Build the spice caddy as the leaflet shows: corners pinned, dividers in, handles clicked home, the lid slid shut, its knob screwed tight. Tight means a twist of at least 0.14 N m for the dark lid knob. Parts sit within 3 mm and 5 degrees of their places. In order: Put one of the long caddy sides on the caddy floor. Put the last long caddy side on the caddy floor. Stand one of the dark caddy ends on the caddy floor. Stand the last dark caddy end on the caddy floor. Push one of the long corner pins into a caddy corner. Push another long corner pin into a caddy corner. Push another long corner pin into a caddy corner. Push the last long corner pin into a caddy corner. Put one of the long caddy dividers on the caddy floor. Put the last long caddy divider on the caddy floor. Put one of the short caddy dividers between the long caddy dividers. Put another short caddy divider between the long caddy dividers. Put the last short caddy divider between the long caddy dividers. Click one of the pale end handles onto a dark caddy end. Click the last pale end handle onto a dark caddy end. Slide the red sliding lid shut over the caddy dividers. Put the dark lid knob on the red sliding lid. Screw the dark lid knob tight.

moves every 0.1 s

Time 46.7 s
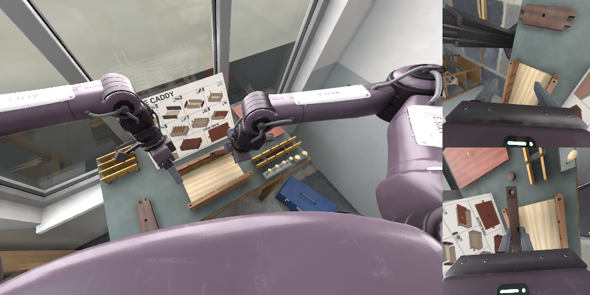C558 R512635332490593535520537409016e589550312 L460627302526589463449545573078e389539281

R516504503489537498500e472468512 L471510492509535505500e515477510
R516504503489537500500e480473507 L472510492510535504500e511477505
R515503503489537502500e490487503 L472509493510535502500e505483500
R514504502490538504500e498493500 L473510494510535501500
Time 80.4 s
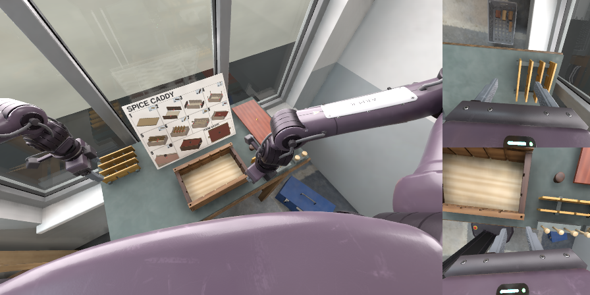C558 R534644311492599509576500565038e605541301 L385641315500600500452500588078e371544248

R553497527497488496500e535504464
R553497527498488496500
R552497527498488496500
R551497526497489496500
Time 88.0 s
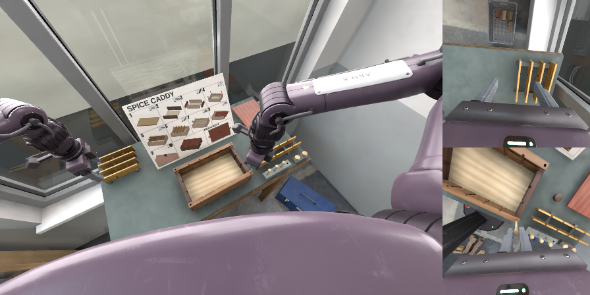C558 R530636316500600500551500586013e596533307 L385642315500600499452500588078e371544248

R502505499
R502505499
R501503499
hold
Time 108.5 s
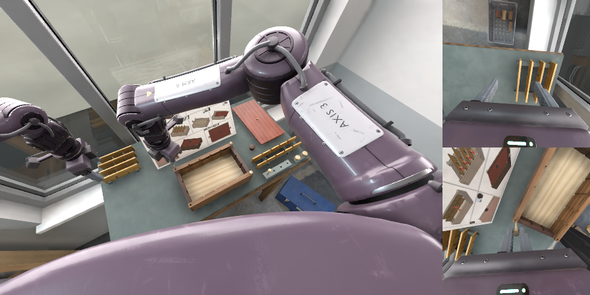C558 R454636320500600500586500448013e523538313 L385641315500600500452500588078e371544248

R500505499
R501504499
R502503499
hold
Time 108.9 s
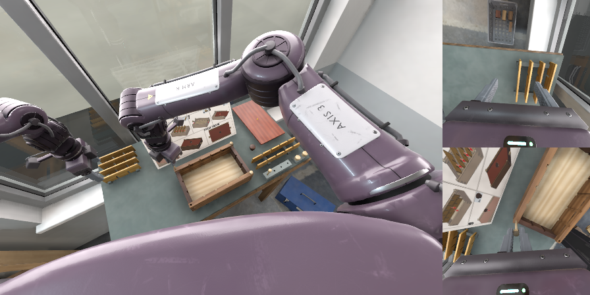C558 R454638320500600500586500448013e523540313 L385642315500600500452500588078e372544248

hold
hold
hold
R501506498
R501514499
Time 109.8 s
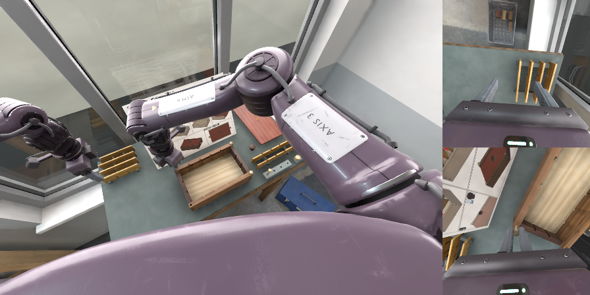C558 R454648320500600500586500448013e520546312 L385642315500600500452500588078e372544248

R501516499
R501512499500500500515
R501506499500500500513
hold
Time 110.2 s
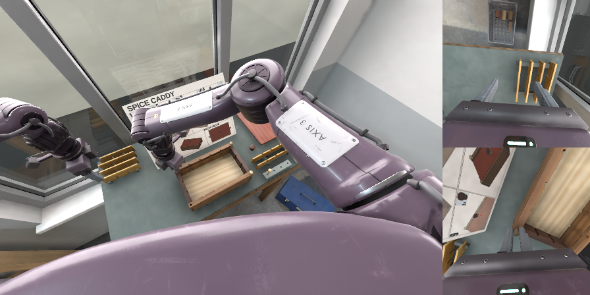C558 R453653320501600500586499448013e519549311 L385642315500600500452500588078e372544248

R502500499
hold
hold
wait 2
R502491499e497492500
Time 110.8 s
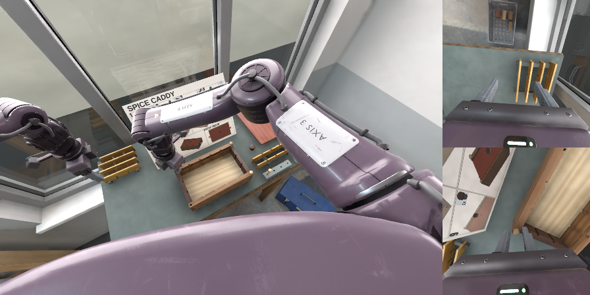C558 R453653320500600499586499448026e519550311 L385642315500600500452500588078e372544248

R503481499
R507473500
R515472499500500500504
R530480498
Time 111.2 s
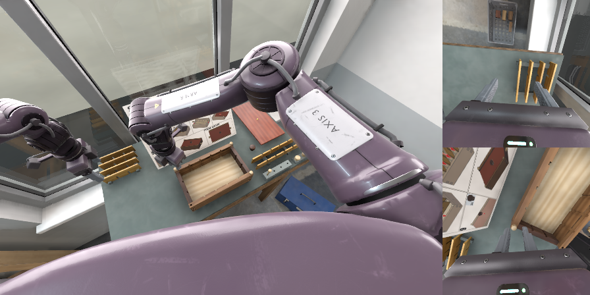C558 R457644320500600500586500448026e524542314 L385642315500600499452500588078e372544248

R544492498
R553498499
R558499499
R560500498e549491506
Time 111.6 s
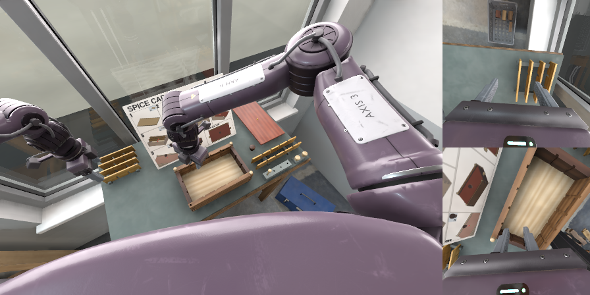C558 R475642320500600500586500448030e545539319 L385642315500600499452500588078e372544248

R559500498
R558500498
R559500498
R560500498
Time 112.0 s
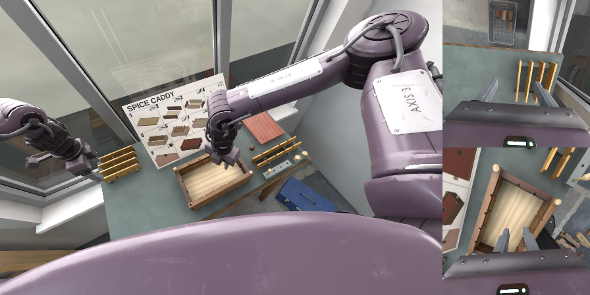C558 R501642319500600500586500448030e569535318 L385642315500600500452500588078e371544248

R559500499e551493485
R559500499
R558500498e554506475
R556501498e557517469
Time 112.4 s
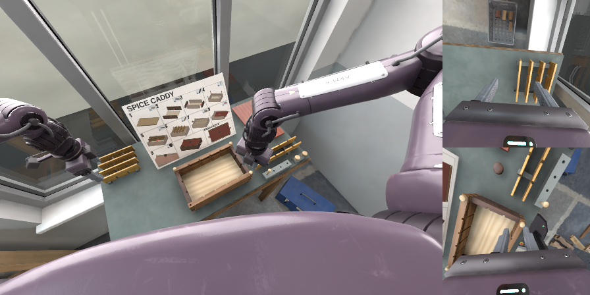C558 R530642319500600500586500448030e594535309 L385642315500600500452500588078e371544248

R554502498e550516466
R543509498e534512473
R529515499e518514484
R515516500e508515493
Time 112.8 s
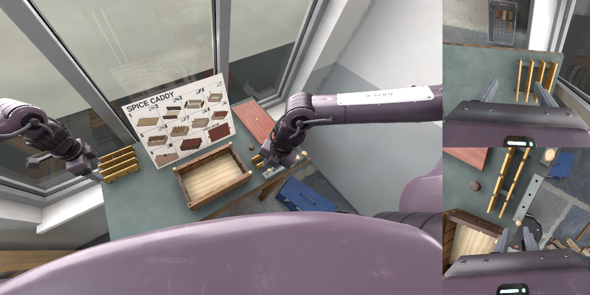C558 R548646319500600499586500449030e610542297 L384642315500600500452500588078e370544248

R504514500501500500500
R500508500
hold
hold
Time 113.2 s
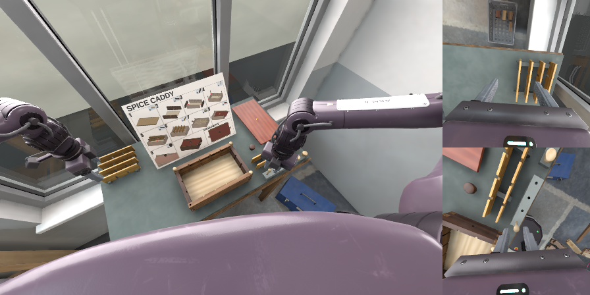C558 R550649319500600500586500449030e611544296 L385641315500600499452500588078e371544248

R501499498
hold
hold
hold
hold
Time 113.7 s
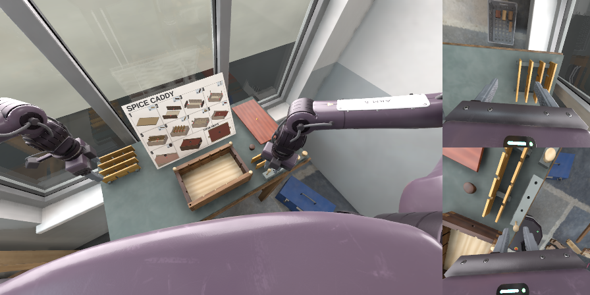C558 R550649319500600500586500449030e611544296 L385641315500600500452500588078e371544248

R501505499
R500511499
R500512499
R500509499
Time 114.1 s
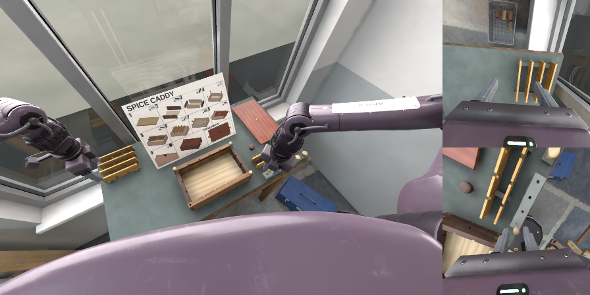C558 R550653319500600500586500449030e610546297 L385641315500600499452500588078e371544248

R501505499
hold
hold
R501499499500500500470
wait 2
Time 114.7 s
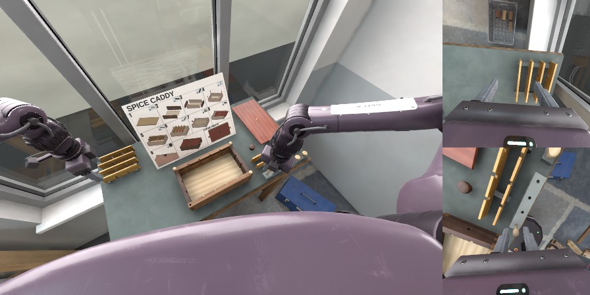C558 R550654319500600500586500449030e610546297 L385641315500600500452500588078e371544248

hold
hold
hold
hold
hold
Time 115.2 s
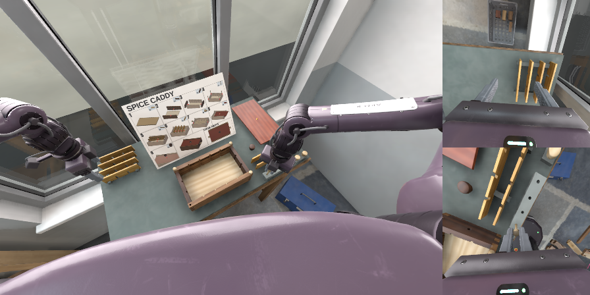C558 R550654319500600500586500449013e610546297 L385641315500600500452500588078e371544248

R500489499
R500477499
R499466498
R495458496
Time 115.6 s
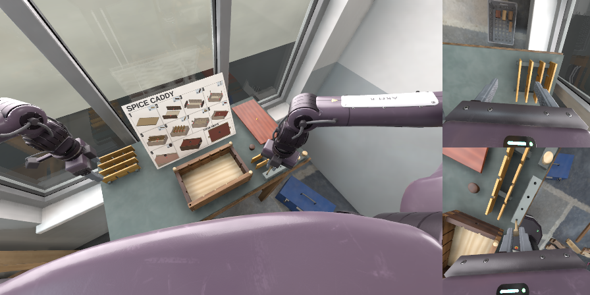C558 R549643318500600500586500448013e611543295 L385641315500600499452500588078e371544248

R484458491
R471464486e481482517
R457477481e466483530
R447489477e454487537
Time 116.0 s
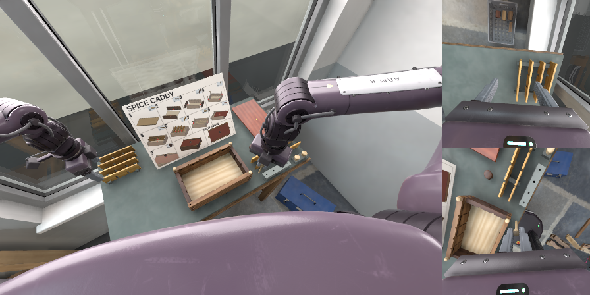C558 R537630313500600500586500448013e604536301 L385641315500600500452500588078e371544248

R443496475e442485537
R443499474e437487532
R443499474
R443499473e432495519
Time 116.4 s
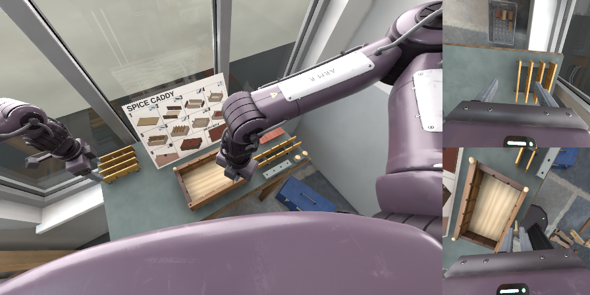C558 R508629301501600500586500448013e577531316 L385642314500600499452500588078e371544248

R443499474e430491511
R443500474e432497504
R444500474e437505499
R446500475e442507494
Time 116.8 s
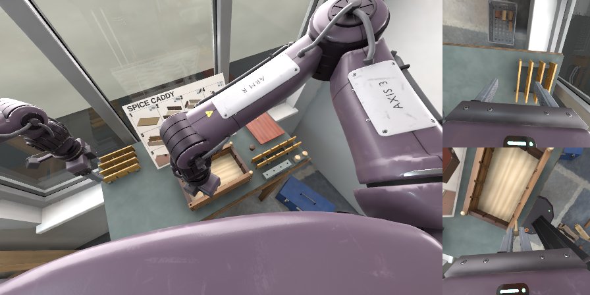C558 R482629290501600500586499448013e547530318 L385642315500600500452500588078e372544248

R455502479e452506491
R467505484
R482509491
R494512497
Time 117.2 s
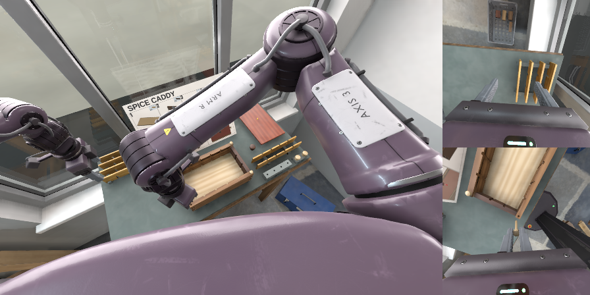C558 R469632285500600500586500449013e530533315 L385641315500600500452500588078e372544248

R500508499
hold
R502500499
hold
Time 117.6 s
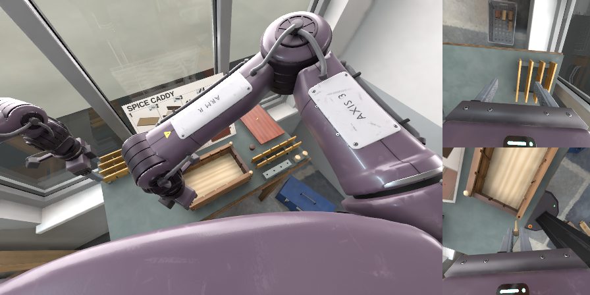C558 R469634284500600500586500449013e529535315 L385641315500600500452500588078e372544248

hold
hold
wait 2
R507500500
R513500502
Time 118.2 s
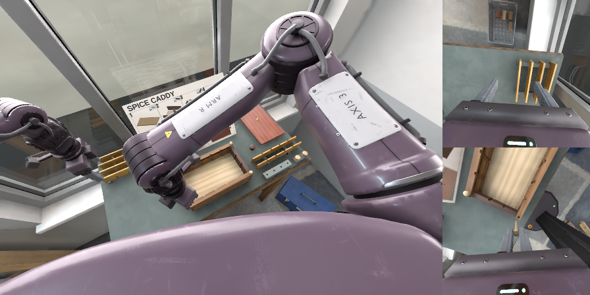C558 R470634285500600500586500449013e530535315 L385641315500600500452500588078e372544248

R510502501
R505505500
R501506499
R500505499
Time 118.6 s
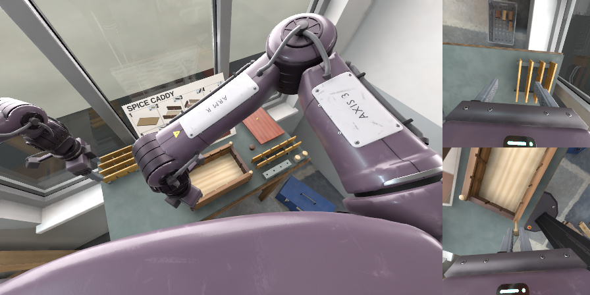C558 R473636285500600500586500449013e531536316 L385641315500600500452500588078e371544248

R501504499
R502503499
hold
hold
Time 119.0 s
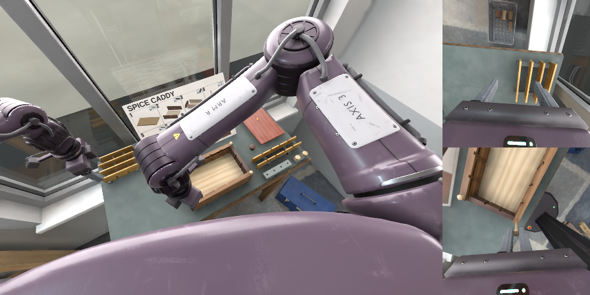C558 R473638285500600500586500449013e531536316 L385641315500600500452500588078e372544248

hold
hold
R501507499
R501514499
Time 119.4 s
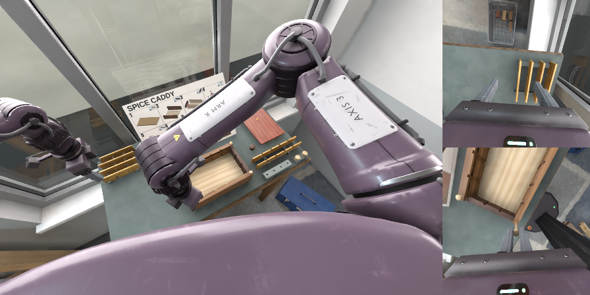C558 R473640285500600500586500449013e531537316 L385641315500600500452500588078e372544248

R501518499
R501519500
R501520499
R501519499
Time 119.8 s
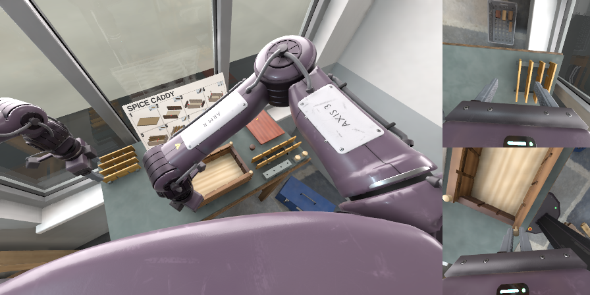C558 R472649285500600500586500448013e529543316 L385641315500600500452500588078e372544248

R501516499
R501512500500500500515
R501507499500500500513
hold
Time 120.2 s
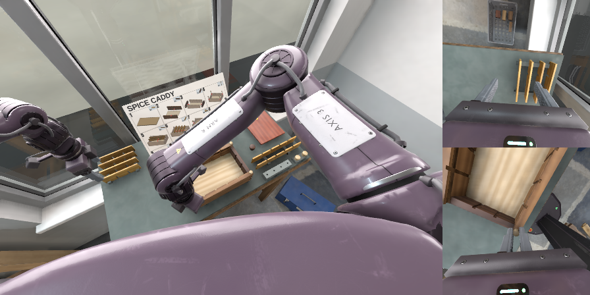C558 R472653285500600500586500449013e528546316 L385641315500600500452500588078e372544248

hold
hold
hold
hold
hold
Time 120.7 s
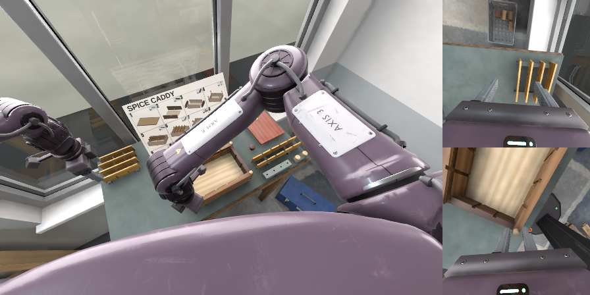C558 R472653285501600500586500449026e528546316 L385641315500600500452500588078e372544248

R501491500e499492499
R502481500
R506473503500501500500
R513471507500502500496
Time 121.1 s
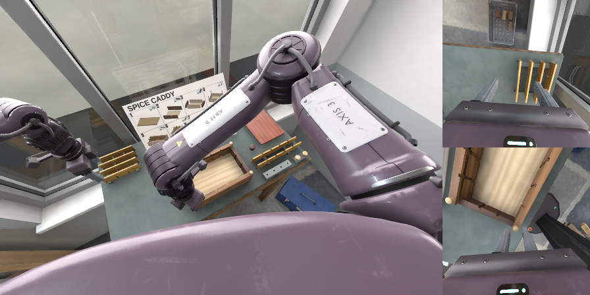C558 R473646286501600500585500448026e530541316 L385642315500600499452500588078e372544248

R525479516500504500500
R537490526500506500500
R545497532500507500506
R548499533500507500514e553491504
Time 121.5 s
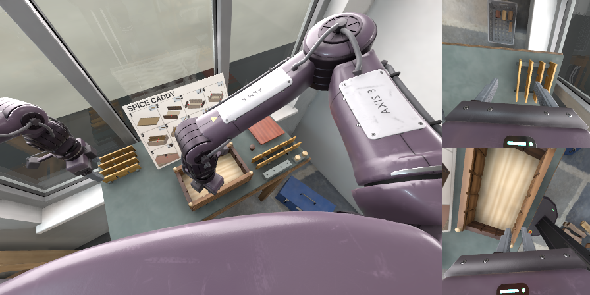C558 R491641298500600500580500440022e549536320 L385642315500600499452500588078e372544248

R549500534500508500500e552491499
R548500534500508500500e551494495
R548502533500508500497e550497492
R549503533500508500500e545499489
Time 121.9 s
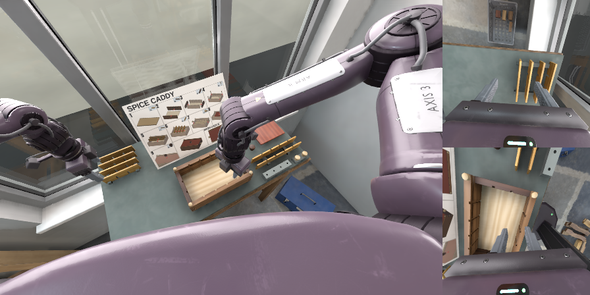C558 R512642314500600499572500431036e572534317 L385642315500600500452500588078e371544248

R549504534501508500500
R548505535501508500500e541510485
R549506535500508499500e538513484
R549506534500508500500e536516482
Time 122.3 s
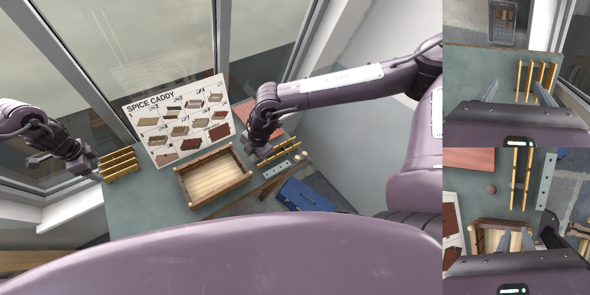C558 R533644330500600500563500422022e592536310 L385642315500600499452500588078e371544248

R548507533501508500500e530514483
R548509533500508500500e520508487
R546509533500507500500
R544511531501507499500
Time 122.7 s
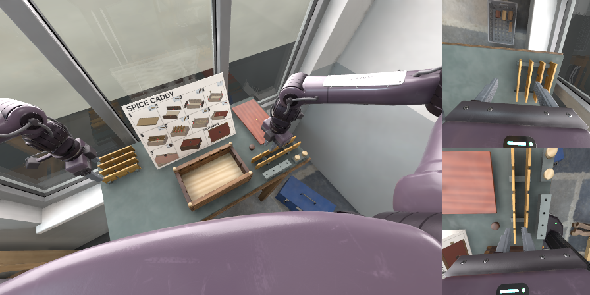C558 R554648345500600500553500415022e602540303 L385641315500600500452500588078e371544248

R535516524501506499500
R524519517501504500500e500516501
R512518508
R504515501500501500500
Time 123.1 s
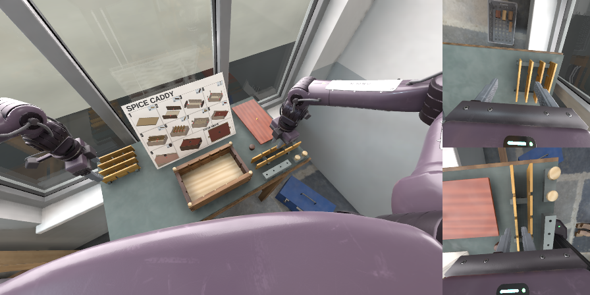C558 R563656351500600500549500413022e604545302 L385641314500600499452500588078e371544247

R500508499
hold
hold
R501499499
hold
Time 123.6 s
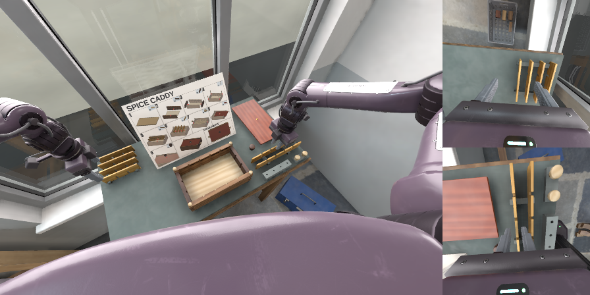C558 R563657351500600500549500413022e603546303 L385641314500600500452500588078e371544248

hold
hold
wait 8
R500510498
R500520498
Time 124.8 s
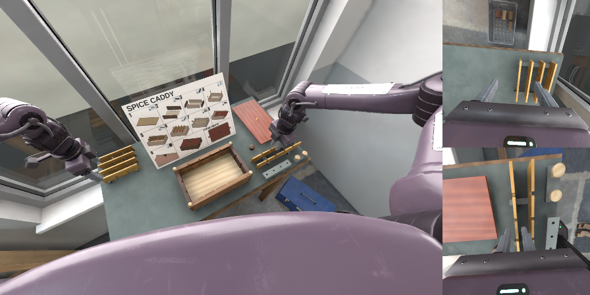C558 R563660351500600500549500413022e603547304 L385641315500600500452500588078e371544248

R501522498500501500500
R501518499
R501510499
hold
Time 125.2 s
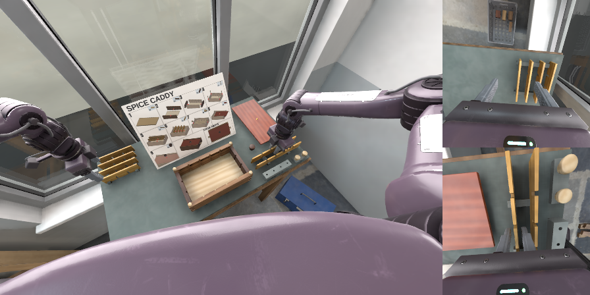C558 R563667351500600500548500412022e601551305 L385641314500600499452500588078e371544247

hold
R500499499500500500478
hold
hold
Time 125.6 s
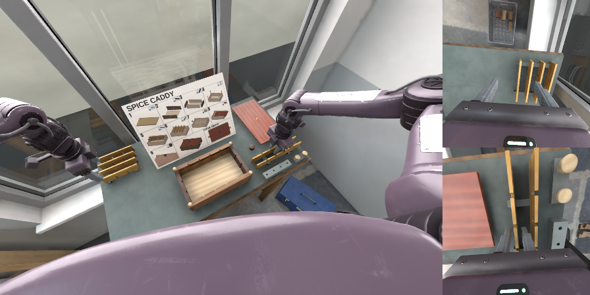C558 R563667351500600500548500412022e600551305 L385641314500600500452500588078e371544248

hold
hold
hold
hold
hold
